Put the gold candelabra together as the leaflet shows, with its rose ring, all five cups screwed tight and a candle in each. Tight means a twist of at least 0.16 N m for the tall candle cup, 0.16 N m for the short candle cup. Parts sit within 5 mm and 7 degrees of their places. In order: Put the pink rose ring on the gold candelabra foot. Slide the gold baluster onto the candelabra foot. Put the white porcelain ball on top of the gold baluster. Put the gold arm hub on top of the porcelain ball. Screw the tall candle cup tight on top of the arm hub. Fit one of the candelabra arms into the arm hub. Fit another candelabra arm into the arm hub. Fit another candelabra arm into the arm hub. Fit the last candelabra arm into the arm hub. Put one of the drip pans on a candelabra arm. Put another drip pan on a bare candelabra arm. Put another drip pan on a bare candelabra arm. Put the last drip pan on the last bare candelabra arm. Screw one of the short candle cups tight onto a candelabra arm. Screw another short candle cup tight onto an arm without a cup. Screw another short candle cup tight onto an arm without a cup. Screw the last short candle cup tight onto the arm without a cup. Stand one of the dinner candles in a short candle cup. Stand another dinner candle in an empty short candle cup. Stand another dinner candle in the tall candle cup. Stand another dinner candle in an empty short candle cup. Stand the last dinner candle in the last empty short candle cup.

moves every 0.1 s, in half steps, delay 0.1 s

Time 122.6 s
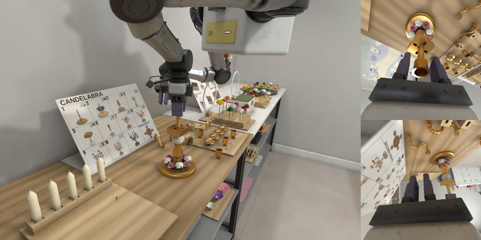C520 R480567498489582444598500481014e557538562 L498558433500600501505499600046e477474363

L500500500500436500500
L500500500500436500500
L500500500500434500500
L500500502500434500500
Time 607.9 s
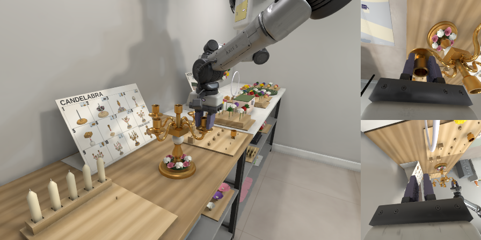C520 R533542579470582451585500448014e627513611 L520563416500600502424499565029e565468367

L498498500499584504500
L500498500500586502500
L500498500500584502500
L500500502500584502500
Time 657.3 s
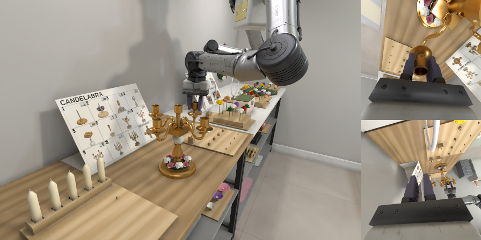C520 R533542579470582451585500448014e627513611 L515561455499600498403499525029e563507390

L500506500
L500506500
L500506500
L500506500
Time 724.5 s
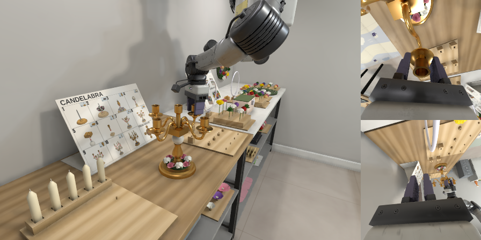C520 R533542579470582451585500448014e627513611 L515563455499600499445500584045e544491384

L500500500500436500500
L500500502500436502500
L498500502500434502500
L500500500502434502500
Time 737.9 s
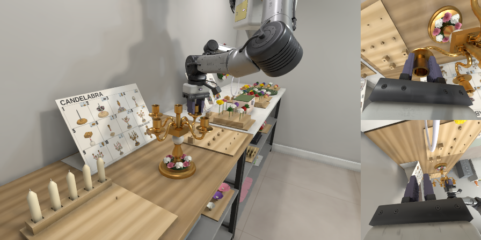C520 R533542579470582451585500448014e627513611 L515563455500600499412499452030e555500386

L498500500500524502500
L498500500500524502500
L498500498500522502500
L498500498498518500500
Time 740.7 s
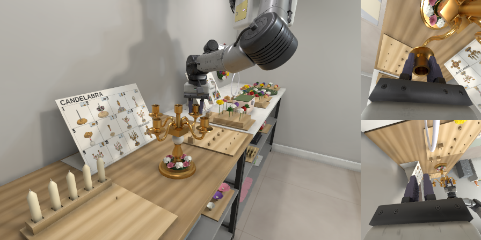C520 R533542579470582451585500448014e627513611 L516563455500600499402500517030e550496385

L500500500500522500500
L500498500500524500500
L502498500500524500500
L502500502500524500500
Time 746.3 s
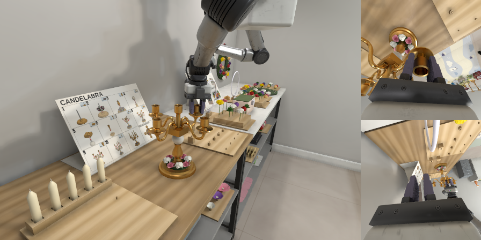C520 R533542579470582451585500448014e627513611 L516563454499600499599501514030e524473385

L500498500498508500500
L500500500500508500500
L500500500500508500500
L500500500500508500500
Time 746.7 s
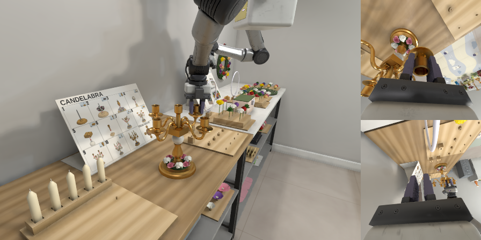C520 R533542579470582451585500448014e627513611 L516563454499600499600501509029e520470387

L500500500500508500500
L500500500500508500500
L500500500500508500505
hold
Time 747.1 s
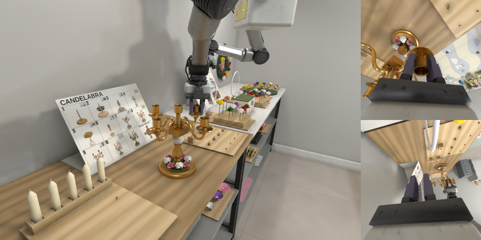C520 R533542579470582451585500448014e627513611 L516563454499600499600501504029e517468389

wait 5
L500500500500500500516
hold
hold
hold
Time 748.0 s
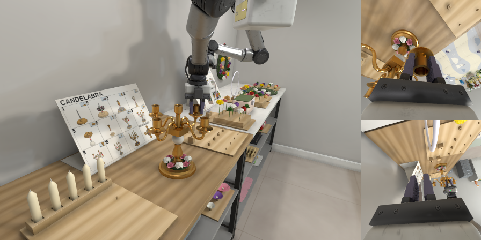C520 R533542579470582451585500448014e627513611 L516563454499600499600501503034e516467389

hold
hold
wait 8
L500500500500494500500
L500500502500472500500
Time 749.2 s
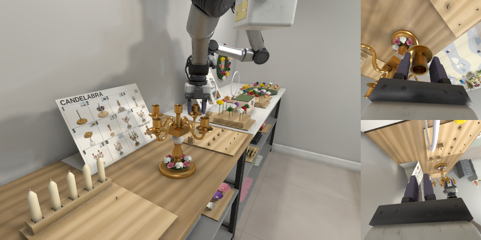C520 R533542579470582451585500448014e627513611 L516563454499600499600501503045e516467389

L500500502500448500500
L500500502500436500500
L500500502500434502500
L499500504502434502500
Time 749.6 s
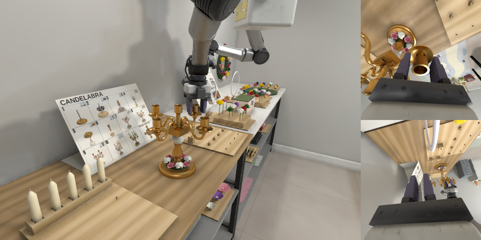C520 R533542579470582451585500448014e627513611 L516563454500600499592501538045e520471388

L500500502502436502500
L500500500502436500500
L500500500500434500500
L498500502500434500500
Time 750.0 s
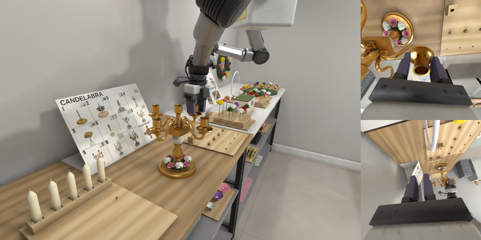C520 R533542579470582451585500448014e627513611 L516563454499600499566501575045e524474386

L498500502500434502500
L500500500500436502500
L502500500500436502500
L500500500502434502500
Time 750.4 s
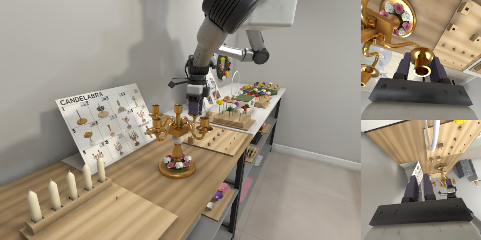C520 R533542579470582451585500448014e627513611 L516563454499600499525502597045e528477385

L500500500502434500500
L500500500502434500500
L500500500500436500500
L502502500500436502500
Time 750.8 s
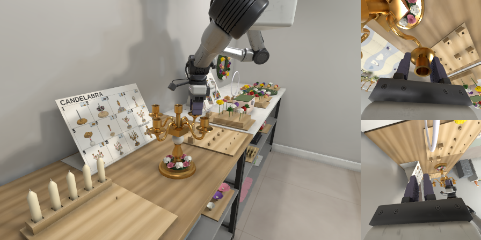C520 R533542579470582451585500448014e627513611 L516563455499600499478500598045e531480384

L502502500500434502500
L500500500502434502500
L498498502502434500500
L500500500500436500500
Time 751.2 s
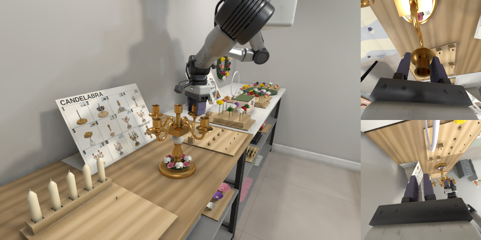C520 R533542579470582451585500448014e627513611 L516563455498600499437500578045e535482383

L500500500500436500500
L500500500500436502500
L500500500500434502500
L502500500502434500500
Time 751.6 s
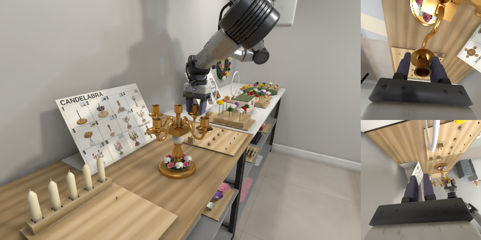C520 R533542579470582451585500448014e627513611 L516563454498600498409499542045e538485383

L500500500502434500500
L500500498500434500500
L500500500500436502500
L502500502500436502500
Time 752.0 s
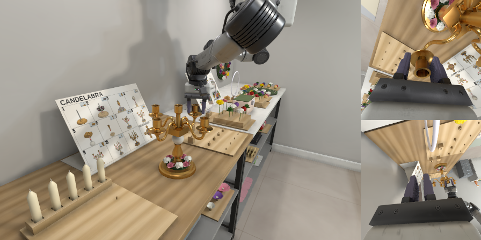C520 R533542579470582451585500448014e627513611 L516563454499600498400499496045e541488383

L502500502502436500500
L500500500502434500500
L498500498500434502500
L498500498500434502500
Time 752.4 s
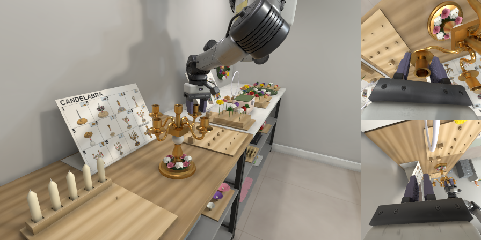C520 R533542579470582451585500448014e627513611 L516563455499600499413498451045e544490383

L500500500502436500500
L500500500502436500500
L500500500500434500500
L500502500500434502500
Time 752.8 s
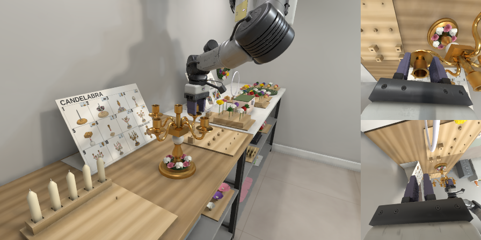C520 R533542579470582451585500448014e627513611 L516563454499600499443498418045e548493384

L500502500500434502500
L502500498500436500500
L500500500502436500500
L500500500502436500500
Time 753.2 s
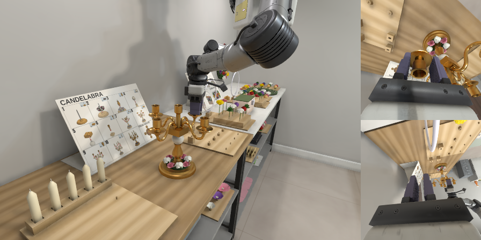C520 R533542579470582451585500448014e627513611 L516563454499600498486498401045e551496384

L500500500500434502500
L500500500500434502500
L500500502500434502500
L500500500500440500500
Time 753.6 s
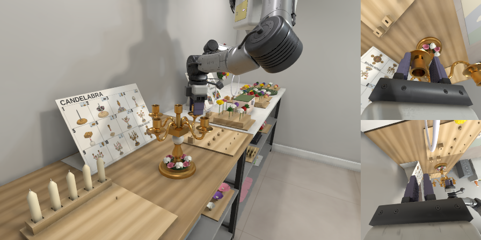C520 R533542579470582451585500448014e627513611 L516563454499600498533499405045e555499386

L500500500500464500500
L500500500
hold
L500500500500500500500
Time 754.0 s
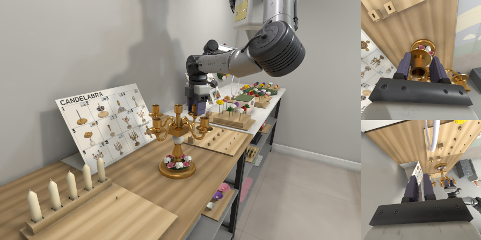C520 R533542579470582451585500448014e627513611 L516563455499600498553499415045e557500386

hold
L500500500
hold
hold
L500500500500500500496
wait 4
L500500500500500500496
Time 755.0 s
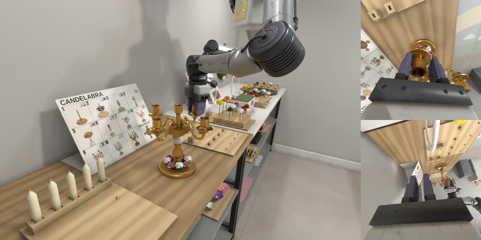C520 R533542579470582451585500448014e627513611 L516563455499600498553499415041e557500386

hold
L500500500500500500496
hold
L500500500500500500496
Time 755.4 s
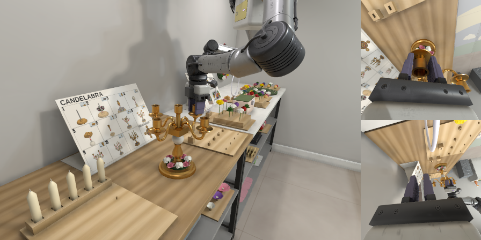C520 R533542579470582451585500448014e627513611 L516563455499600498553499415033e557500386

hold
L500500498500500500496
hold
L500500498500500500496
hold
L500500500500500500505
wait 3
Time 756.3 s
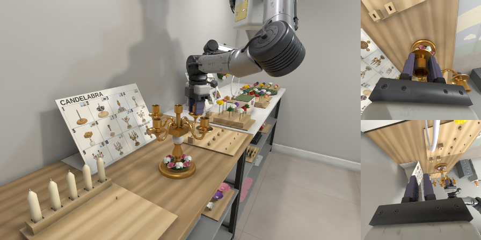C520 R533542579470582451585500448014e627513611 L516563455499600499552499415030e557500386

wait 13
L500500498500506500500
L500500498500534500500
L500500500498564500500
L500500500498580498500
L502500502498584498500
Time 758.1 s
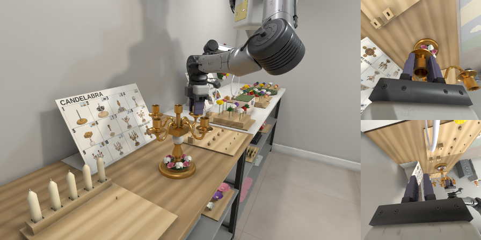C520 R533542578470582451585500448014e627513611 L516563454499600498526499403029e554498385

L500500500498584498500
L498500500500482500500
hold
hold
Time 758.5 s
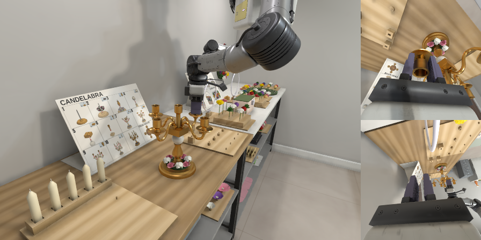C520 R533542579470582451585500448014e627513611 L516563455499600500508500400031e554498385

hold
hold
L500500498500500500515
hold
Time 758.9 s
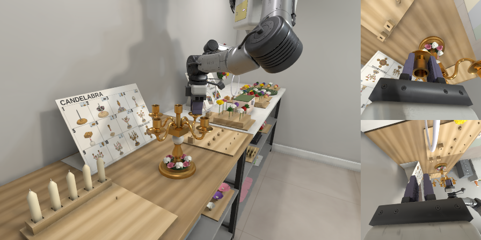C520 R533542579470582451585500448014e627513611 L516563455499600500510500401030e554498385

hold
hold
L500500502
hold
hold
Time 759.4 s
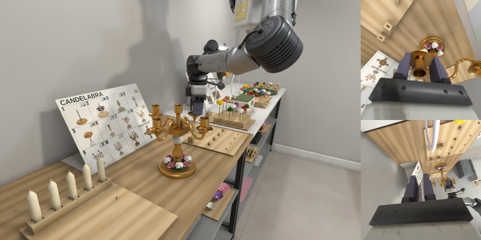C520 R533542579470582451585500448014e627513611 L516563455499600499511499401045e554498385

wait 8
L500500498500498500500
hold
L500500498500498500500
L500500500500498500500
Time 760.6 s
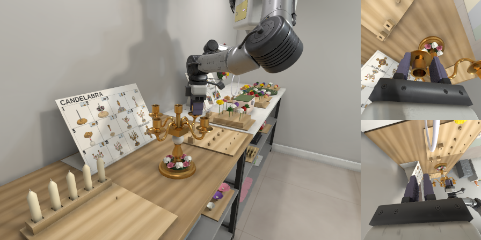C520 R533542579470582451585500448014e627513611 L516563455499600499512500401045e554498385

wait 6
L498500500500500500496
hold
hold
hold
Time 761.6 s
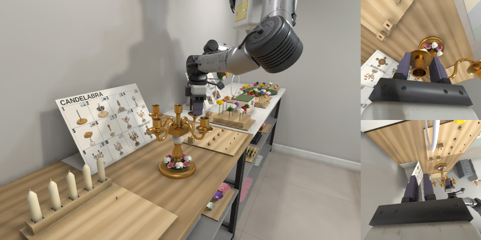C520 R533542579470582451585500448014e627513611 L516563455499600499513500401045e554498385

L502500500500500500496
L500500500500500500496
L500500500500500500496
L500500500500500500496
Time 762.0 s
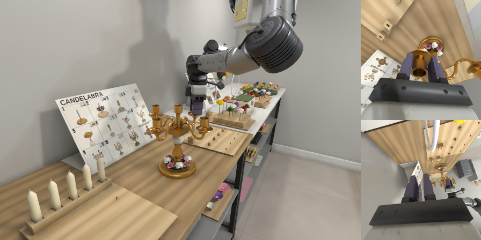C520 R533542579470582451585500448014e627513611 L516563455499600500512500401035e554498385

L500500498500500500496
L500500498500500500496
L500500498500500500496
hold
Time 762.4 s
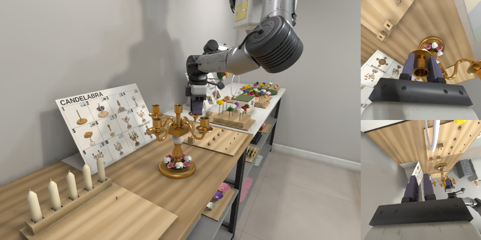C520 R533542579470582451585500448014e627513611 L516563455499600500512500401030e554498385

L500500498500500500496
hold
L500500500498500500505
hold
hold
hold
hold
hold
hold
L500500500500500500500
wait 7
L500500500500502500500
L500500500500510500500
